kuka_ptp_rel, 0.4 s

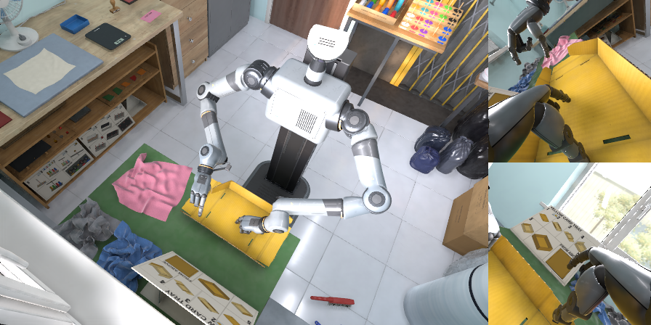R joints 7 51 -38 117 -8 -34 57, 574 -155 118, 47 15 -87, 83 28 49, 53, tips 16 -1 124, 28 93 125, 6 44 75, -13 40 67. L joints 57 55 -84 107 75 -31 -11, 508 50 14, 1 0 -100, -28 96 0, 70, tips 17 12 122, 29 -106 123, 6 -44 75, -13 -40 67. Torso joints 658. Base. Camera 959 192 1274, -49 -23 -84, -53 84 8

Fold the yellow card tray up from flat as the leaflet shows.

R: PTP_REL {A1 18.62, A2 4.03, A3 -10.55, A4 -19.88, A5 18.08, A6 17.68, A7 -6.72}
R: GRIP(52.4)
L: PTP_REL {A1 -0.02, A2 -0.05, A3 -0.01, A4 -0.07, A5 0.00, A6 0.01, A7 -0.03}
L: GRIP(54.9)
